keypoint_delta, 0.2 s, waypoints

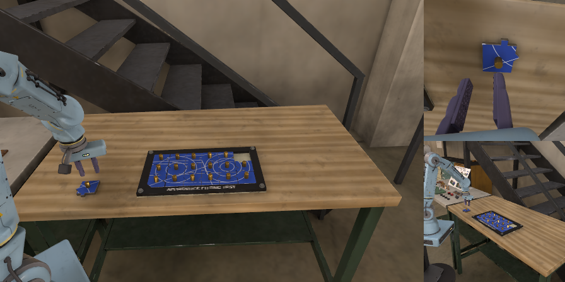R -397 518 629, 0 100 1, -94 0 -33, 30. Base. Camera 594, -2 56 83, 100 3 0

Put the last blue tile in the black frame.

R482511495500500501502500497 B500500500
